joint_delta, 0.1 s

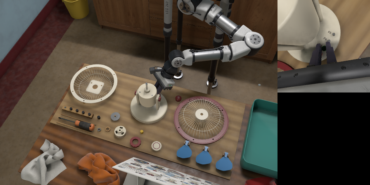R joints -76 78 99 138 -63 -63 -22, 641 -52 55, 40 -36 -85, -68 -73 -1, 13. Torso joints 685. Base. Camera 1413 268 1297, -50 -27 -83, -36 93 -8

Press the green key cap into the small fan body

R498499499501499499502514 B500500500
